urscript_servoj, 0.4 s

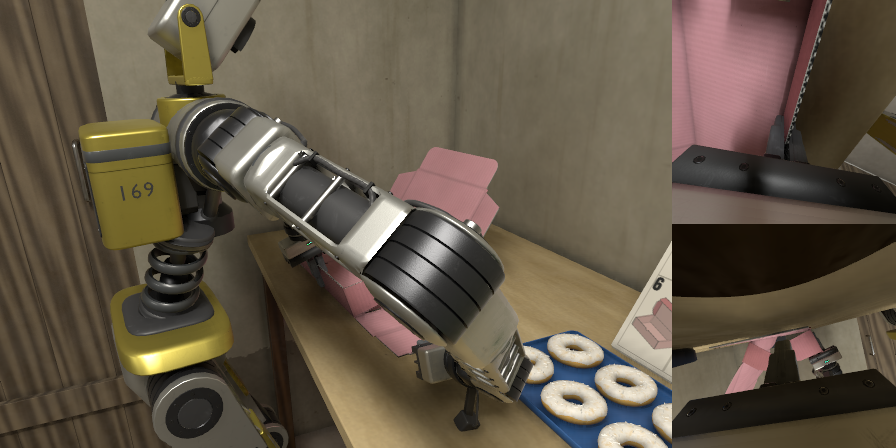R joints 38 79 -87 100 -11 45 -131, 312 -236 26, 16 90 -39, -98 18 0, 0. L joints 66 32 -106 134 39 -89 14, 283 84 30, 30 -2 -96, -95 7 -30, 3. Torso joints 425. Base. Camera -119 -773 477, 43 84 -32, 88 -47 -5
servoj([0.6605, 1.3748, -1.5219, 1.7466, -0.1995, 0.7879, -2.2914]) # right
rq_move(255) # right
servoj([1.1585, 0.5659, -1.8568, 2.3433, 0.6734, -1.5476, 0.2373]) # left
rq_move(248) # left
set_torso([0.425])
set_base([0.000, 0.000, 0.0000])

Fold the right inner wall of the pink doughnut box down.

servoj([1.1685, 0.5955, -1.8396, 2.3719, 0.6874, -1.5292, 0.2324]) # left
rq_move(255) # left
set_base([0.000, 0.000, 0.0002])
